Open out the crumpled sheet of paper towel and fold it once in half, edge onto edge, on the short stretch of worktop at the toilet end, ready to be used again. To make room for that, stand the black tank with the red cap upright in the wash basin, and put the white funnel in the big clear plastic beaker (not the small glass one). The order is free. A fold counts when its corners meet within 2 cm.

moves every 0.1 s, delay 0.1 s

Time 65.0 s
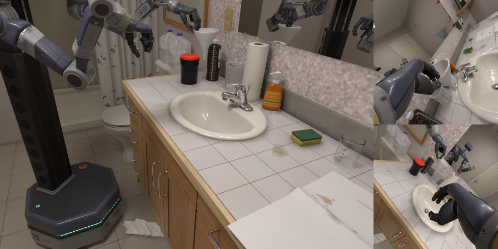C529 R462557488516597519564475573030t515524624i524569625m506570625r490540566l478539559e406577480 L518549576543589485419545537000t515459624i524445625m506446626r490457556l478458551e423561632

R463512468495506505500e471514439 L547504517500485502500e524486486
R463511469496506505500e469510445 L548504518500485502500e525484483
R465510472496505505500e469505453 L548504518499486502500e526483480
R469509475496504504500e471502462 L547504517499486502500e526481477
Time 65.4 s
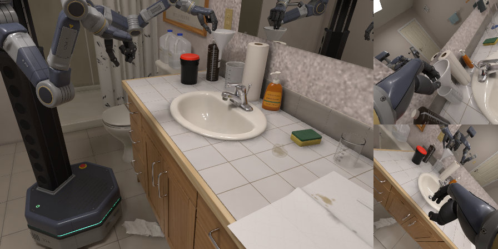C529 R447562474511599510572485567030t515524624i524569625m506570625r490540566l478539559e394584454 L540551585541591493411542518000t515459624i524445625m506446626r490457556l478458551e433554626

R477507480498504503500e477501474 L544503516500486502500
R484505486499503503500e485500483 L540503514500487501500
R492502493e493499491 L530502510500490501500
R497500498 L520501507500493500500t502476489i497513495
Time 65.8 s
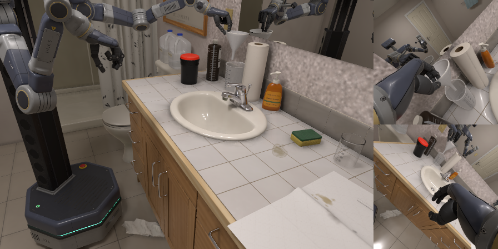C529 R438565466507600506576491564030t515524624i524569625m506570625r490540566l478539559e384585441 L558553593538593500407538500000t515459624i524445625m506446625r490457556l478458551e444545617

L509499504
L502499502i498509496m499514492
hold
hold
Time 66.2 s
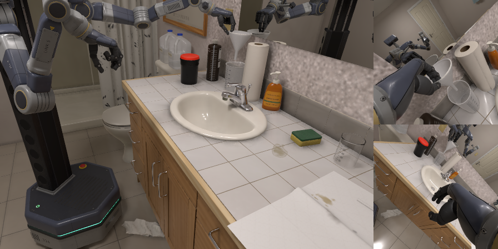C529 R437565466507600506576491564030t515524624i524569625m506570625r490540566l478539559e383585440 L561553595538593501407538496000t514461624i523448624m508448625r490457556l478458551e447542613

Lt503473488m496511493
hold
hold
R501500500 Lt506473488i498507497m500514492
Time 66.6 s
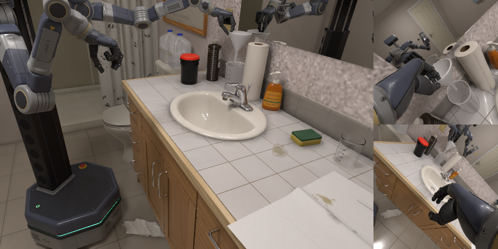C529 R438565466507600506576491564030t515524624i524569625m506570625r490540566l478539559e384585440 L561553594538593501407538496000t513462624i523449624m504447625r490457556l478458551e447543613

hold
hold
hold
L497506498
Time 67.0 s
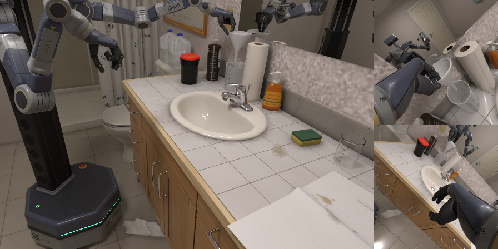C529 R438565466507600506576491564030t515524624i524569625m506570625r490540566l478539559e384585440 L561553594538593501407538496000t513462624i523448624m506448625r490457556l478458551e447543613

L492513496501500500500
L492523497501500503500t506472487
L495528499500500504500
L498535500500500504500
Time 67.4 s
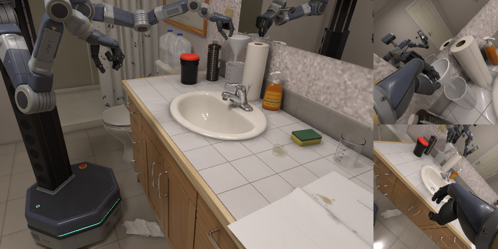C529 R439565466506600506576491564030t515524624i524569625m506570625r490540566l478539559e384585440 L560561594535594502406535497000t514460624i523446625m506448625r490457556l478458551e445546614

L500539500500500504500
R499500499 L502537501e500511494
R500500500 L502531501e499509496
L500524501t505473488i498510496
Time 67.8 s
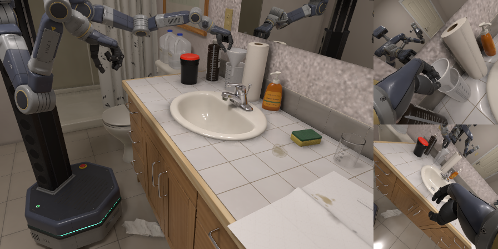C529 R438566466507600506576491564030t515524624i524569625m506570625r490540566l478539559e384585440 L561578594531595502405531496000t514460624i523446625m506448625r490457556l478458551e445552612

L500517500
L500513500
L500510500
L499506500
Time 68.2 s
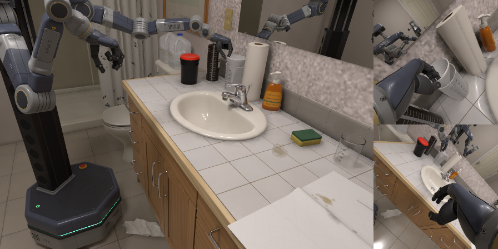C529 R438566466507600506576491564030t515524624i524569625m506570625r490540566l478539559e384585440 L561586595531595502405531496000t514460624i523446625m506448625r490457556l478458551e444555610

hold
hold
hold
hold
L498503499
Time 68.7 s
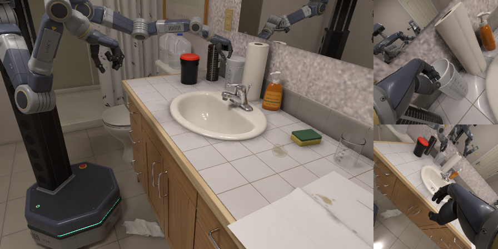C529 R438566466507600506576491564030t515524624i524569625m506570625r490540566l478539559e384585440 L561587595531595502405531496000t514460624i523446625m506448625r490457556l478458551e444556610

L497507499t504480491i498508496m500510494
L497506499t501493498i499503499m500504498
Lt500501500i500499500m499499500
Lt500502500i501498500m499498500
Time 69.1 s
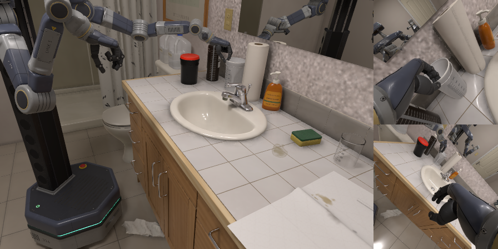C529 R438566466507600506576491564030t515524624i524569625m506570625r490540566l478539559e384585440 L561590594531595502405531496000t514461624i523445625m506447625r490457556l478458551e444558610

Lt500503500i500496500m499497500
Lt500503500i500495500m500497500
Lt501510500i500490501m500489500r500502504l500501502
Lr500501503l501502505
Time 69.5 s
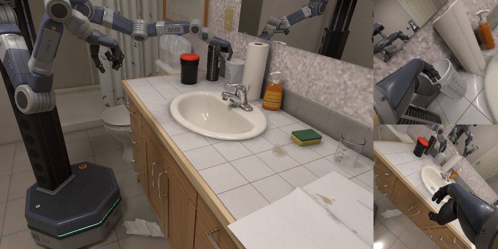C529 R438565466507600506576491564030t515524624i524569625m506570625r490540566l478539559e384585440 L561589594531595502405531496008t514465624i523441625m505443625r490457556l478458551e443558610

Lt501506500m501493500r500502507l500501504
Lr500500504
Lr500500504l500500502
Lr500500502
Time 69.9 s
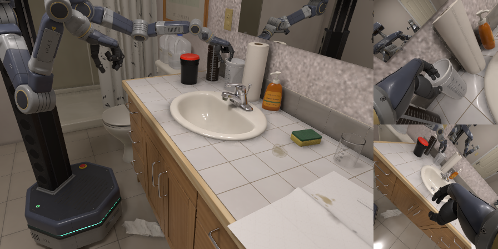C529 R438566466507600506576491564030t515524624i524569625m506570625r490540566l478539559e384585440 L561589594531595502405531496024t515472624i523434626m506434625r490459563l478460556e443558610

L498497500r500500502l501500502
L496488499r500500502
L493477499l500500502
L489467499500499500500r500501501
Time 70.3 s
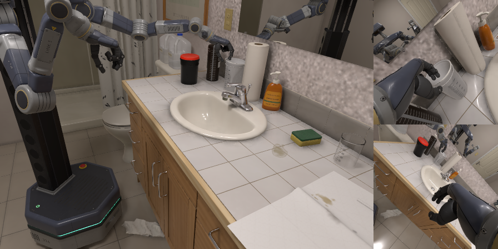C529 R439566466507600506576491564030t515524624i524569625m506570625r490540566l478539559e384585440 L560586594531595502405531497024t515473624i523434626m506434625r490459565l478460558e443557611

L484463500498498499500l500501501e496492513
L476470500494494497500e489501518
L469480501490490496500
L467487501488489495500l501500500
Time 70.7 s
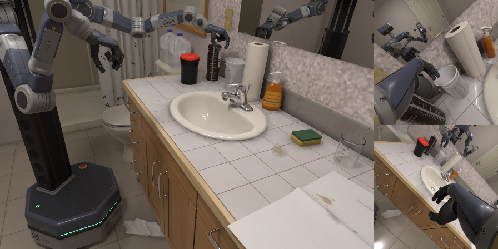C529 R438566466507600506576491564030t515524624i524569625m506570625r490540566l478539559e384585440 L552573594534594498407534488024t515473624i523434626m506434625r490460566l478461559e440556617

L467490501488488494500
L467491500488488494500
L467491501487488495500
L467492502487488495500e480522502
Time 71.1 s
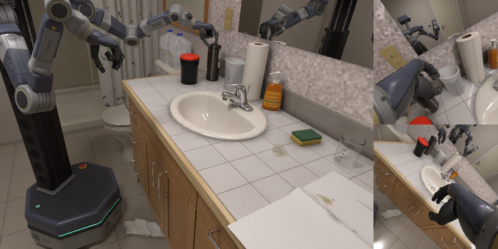C529 R438565466507600506576491564030t515524624i524569625m506570625r490540566l478539559e384585440 L538568594544589489414538465024t515473624i523434626m506434625r490460566l479461559e430567622

L467494503488488494500
L468497506488488494500
L470499509488488495500
L471501513487488495500
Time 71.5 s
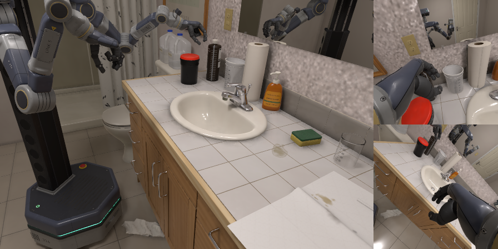C529 R438565466507600506576491564030t515524624i524569625m506570625r490540566l478539559e384585440 L525565596555581482427537443024t515473624i523434626m506434625r490460566l479461559e420577621

L472504516487488495500e474523492
L473506517488488494500e473522490
L473506518488488494500
L473506518488489495500
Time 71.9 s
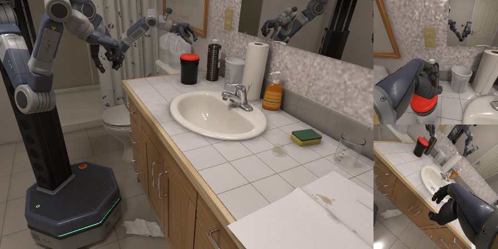C529 R438566466507600506576491564030t515524624i524569625m506570625r490540566l478539559e384585440 L513567603566572478442531424024t515473624i523434626m506434625r490460566l479461559e409588617

L473505518488489495500
L473505518488488494500
L473506518488488494500
L473506518488488495500e477514477
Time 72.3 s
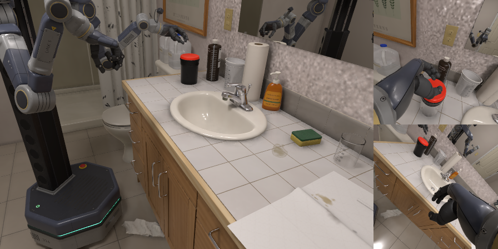C529 R438566466507600506576491564030t515524624i524569625m506570625r490540566l478539559e384585440 L502569611576561479459520411024t515473624i523434626m506434625r490460566l479461559e397598607

L474506517488488495500e478511477
L475505516489489495500e481510475
L478504515490490495500e484508476
L483503511493492496500e489505482
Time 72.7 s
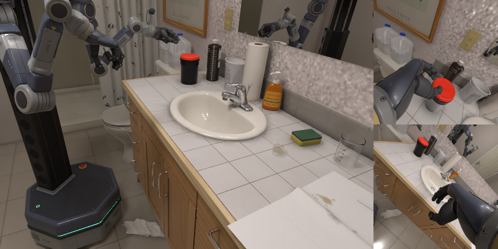C529 R438566466507600506576491564030t515524624i524569625m506570625r490540566l478539559e384585440 L491571618584551483477506403024t515473624i523434626m506434625r490460566l479461559e387603596

L488502507495495498500
L494501504497498499500
hold
L499500500
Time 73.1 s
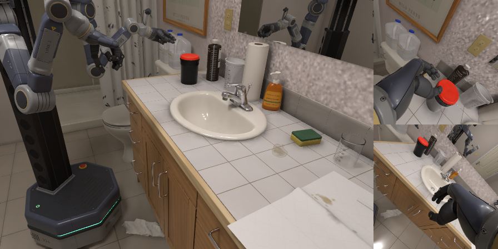C529 R438566466507600506576491564030t515524624i524569625m506570625r490540566l478539559e384585440 L487572621587547485483500401024t515473624i523434626m506434625r490460566l479461559e384605590

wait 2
Lt500507501i501490500m500496500r500500501
Lt499528501i501468497m500479500r500498515l500501507
Lt498547494i499453491m499460496r497475542l499494528
Lt500551483i497451483m498449486r496434544l494461544
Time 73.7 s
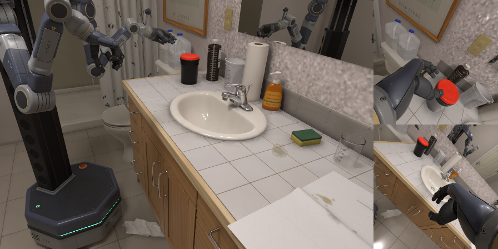C529 R438566466507600506576491564030t515524624i524569625m506570625r490540566l478539559e384585440 L487572621587547485483500401059t514490626i524412625m506420626r490460576l479462564e384605590

Lt499537482m498458483r498414519l488423524
Lt500518487i498484489l492423494
Lt501506494l495455479
Lt502502497i500498498r501492495l501486487
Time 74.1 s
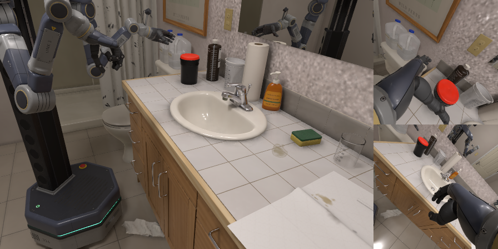C529 R438566466507600506576491564030t515524624i524569625m506570625r490540566l478539559e384585440 L487572621587547485483500401096t513535608i521371608m504371609r487374607l469383592e384605590

L499500500m500499499r500497498l501495494
R498504500e500505500 L499505500r500498499e500505500
R498513500e500513500 L499513500e500513500
R499520500e499520500 L499519500e500519499
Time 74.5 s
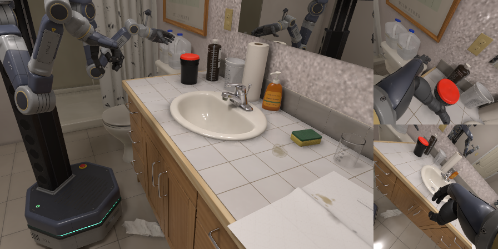C529 R438567466507600506576491564030t515524624i524569625m506570625r490540566l478539559e384585441 L487574621587547485483500401096t515536606i521370607m504370608r487369604l469375583e384605589

R500523500e498523501 L499523500e498521496
R499523499e498523501 L499523500e498521496
R498521500e499521501 L498521500e499521498
R499516500e502518499 L498516500e502520504
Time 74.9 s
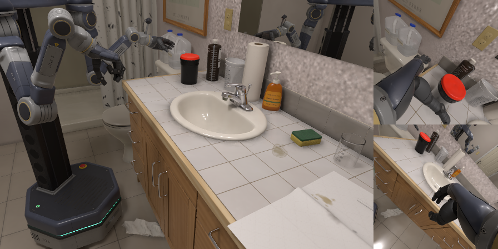C529 R438578466507600506576491564030t515524624i524569625m506570625r490540566l478539559e383595441 L487584621587547485483500401096t515536606i521370607m504370608r487369604l469375583e383614588

R499509500e504511497 L499508500e504514509
hold
hold
hold
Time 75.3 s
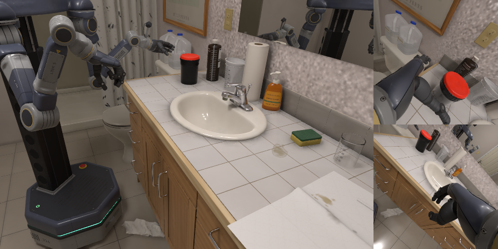C529 R438581466507600506576491564030t515524624i524569625m506570625r490540566l478539559e384600440 L487588621587547485483500401096t515536606i521370607m504370608r487369604l469375583e384620590

hold
L506506499t500498502i500502502m500501502r500502502l501502502
L514512498t500491508i500510509m500510509r500510509l501504505
L522516496t500492507i500502502m500501501r500506505l501504505
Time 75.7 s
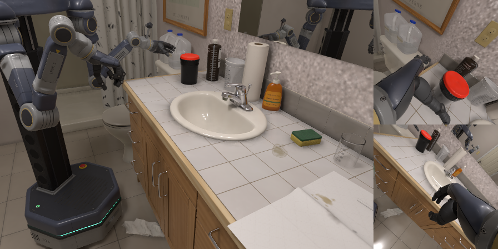C529 R438581466507600506576491564030t515524624i524569625m506570625r490540566l478539559e384600440 L489589620587547485483500401096t515535607i521372608m504371609r487370606l470376585e384620590

L528519494500499500500t500483510i500509505m500506502r500506504l502505506
L530519494t500499501i500504503m500504503r500503502
L528518494t500502499m500504504l501503503
L523514496t500505497m500502503
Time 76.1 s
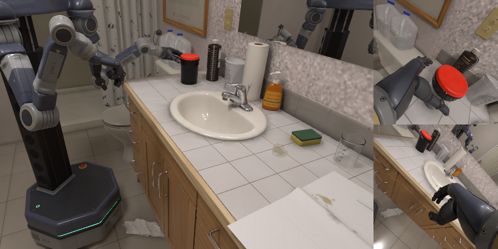C529 R438581466507600506576491564030t515524624i524569625m506570625r490540566l478539559e384600440 L502598618587547486484500401096t515524616i521380615m504378615r488378612l471381591e388619593

L518510497t500499500i500501500m500501500l500501501
L514506497t500485507i500510504m500507502
R499499500 L511504497t500500501i500500499m500501501
L506502499i500497499e505497507
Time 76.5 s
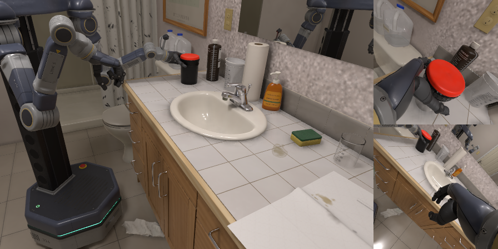C529 R438581466507600506576491564030t515524624i524569625m506570625r490540566l478539559e384600440 L510602617587547486484500401096t515520618i521385618m504382617r488379613l472383592e392618596

Lt500507496
L499499500t500503498
Lt500498501i500504503m500504503r500504503l500504504
Lt500495503i500506504m500505504r500505504l500505504
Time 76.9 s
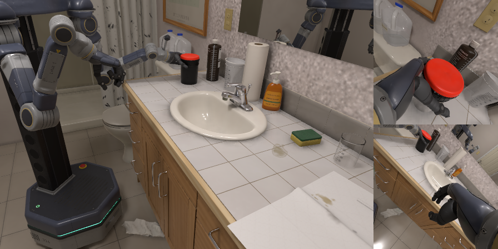C529 R438581466507600506576491564030t515524624i524569625m506570625r490540566l478539559e384600440 L511603617587547486484500401096t515526615i521380616m504380617r488379613l472383592e393617598

Li500506504m500506504r500505503l500505504
Li500506504m500506504r500505503l500505504
Li500501500m500506503r500505503l500505504
Lt500502499m500506503r500504503l500505504
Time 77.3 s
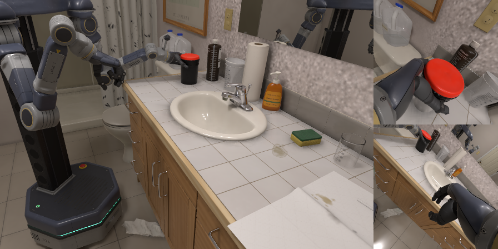C529 R438581466507600506576491564030t515524624i524569625m506570625r490540566l478539559e384600440 L511603617587547486484500401096t515521618i521386620m504388623r488386617l471390598e393617598

Lt500504498m500506502r500505503l500506504
Lm500505501r500505503l501506503
Li500499500m500505501r500506502l501504503
Lm499506500r500506501
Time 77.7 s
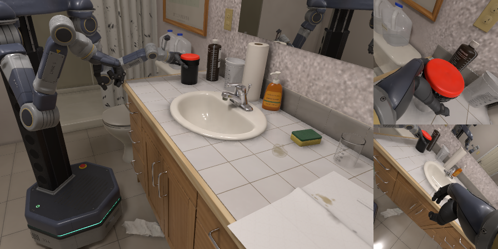C529 R438581466507600506576491564030t515524624i524569625m506570625r490540566l478539559e384600440 L511603617587547486484500401096t515525616i521386619m505395625r488392621l472398603e393617598

Lr500505500l500499500
Lt500491504i500505502m500502501r500501500
Lt501470508i500516505m500508501
Lt503450507i499527506m500515501
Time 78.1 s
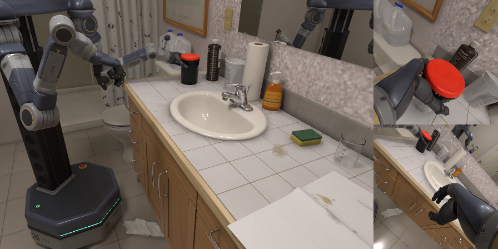C529 R438581466507600506576491564030t515524624i524569625m506570625r490540566l478539559e384600440 L511603617587547486484500401096t515519619i521388620m504398626r488397622l472397603e393617598

Lt504449501i499526504m500517500
Lt503450499i500524504m500529497r500502500l500501501
Lt502441496i500531506r500510500l500508504
Lt501441496
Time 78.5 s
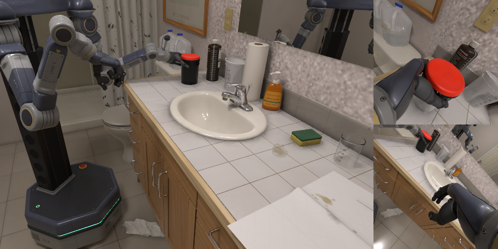C529 R438581466507600506576491564030t515524624i524569625m506570625r490540566l478539559e384600440 L511603617587547486484500401096t516511623i521397623m504398625r488397622l472398604e393617598

Lr500508501
Lm500526497r500507501
hold
hold
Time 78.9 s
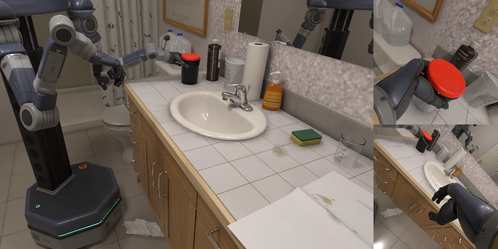C529 R438581466507600506576491564030t515524624i524569625m506570625r490540566l478539559e384600440 L511603617587546486484500401096t515513622i520397624m505400626r488402621l472405607e393617598

Lt501439497i500529505
hold
hold
hold
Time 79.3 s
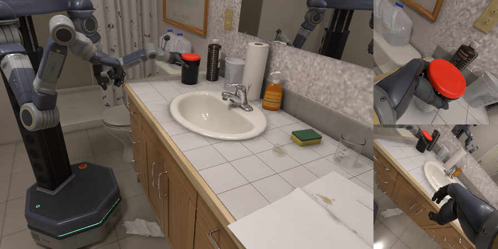C529 R438581466507600506576491564030t515524624i524569625m506570625r490540566l478539559e384600440 L511603617588546486484500401096t516513622i520395624m506400625r488402622l472405607e393617598

hold
hold
hold
L498489500t499439497i501530505m498525498
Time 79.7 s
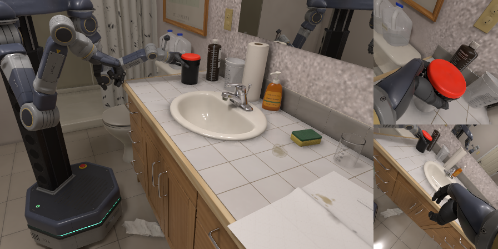C529 R438581466507600506576491564030t515524624i524569625m506570625r490540566l478539559e384600440 L511603617588546486484500401096t516513622i520395625m506400625r488402622l472405607e393617598

L497477499500501501500
L496466493500505500500
L495462484501509499500t506439497i501529504r501508501
L494469476501513499500e507493513
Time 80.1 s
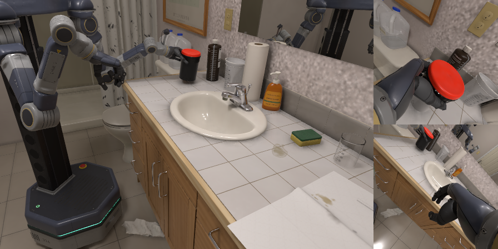C529 R439581466506600506576491564030t515524624i524569625m506570625r490540566l478539559e384600440 L511593615586547481479500402096t510513622i520396625m504400626r487401621l472405607e396616601

L495480470500516499500t508439498m500526498r501509501e502496510
L497487468499518499500e500497508
L497489467500518499500e501496508
L497488467500518499500t508439498i500528505m499525498
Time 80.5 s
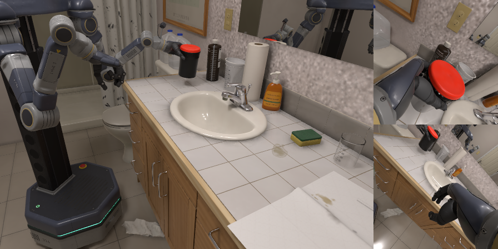C529 R438581466507600506576491564030t515524624i524569625m506570625r490540566l478539559e384600440 L510586601580546461456500410096t511514622i520395624m504400626r487402621l472405607e397614605

L497488467500518500500
L499489462500517500500
L500490457499516499500
L503493453499512499500e516493503
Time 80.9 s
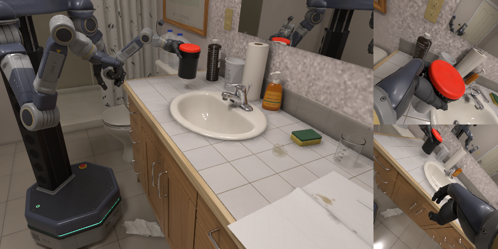C529 R438581466507600506576491564030t515524624i524569625m506570625r490540566l478539559e384600440 L509582584566546441434500425096t513514622i520396625m504401626r487403621l472405607e400612609

L506495451500508500500e521493499
L508497451e525494494
L509499451t506439498i501526505e526495488
L509500450500500499500e526494485
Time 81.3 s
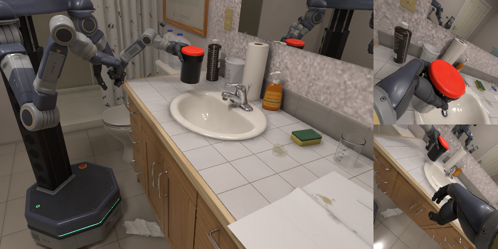C529 R438581466506600506576491564030t515524624i524569625m506570625r490540566l478539559e384600440 L513581562560546435426500432096t514514622i520395624m503400626r487402621l472405607e408609608

L509500450e527493483
L509499451e529491482
L509499451e529490480
L510500451t503440498m500526498r501508502e527488477
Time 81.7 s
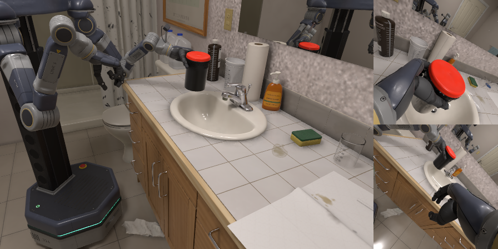C529 R438581466507600506576491564030t515524624i524569625m506570625r490540566l478539559e384600440 L519582540560546435426500432096t515513622i519396625m503400626r487402621l472405607e421606601

L511502452e526487475
L512503456e523487475
L513505460i502525505r501507501e520488476
L515507463e518487476
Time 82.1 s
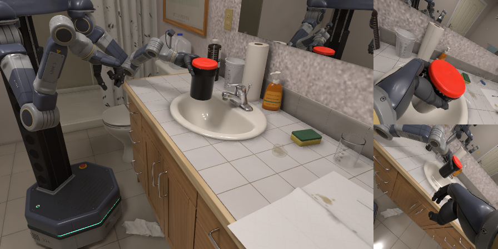C529 R438581466507600506576491564030t515524624i524569625m506570625r490540566l478539559e384600440 L525584519560546435426500432096t515513622i519396625m503400626r487402622l472405607e432601590

L515509464t502440498e516487475
L515509466e514487474
L515509469e512487475
L512507476e509488480
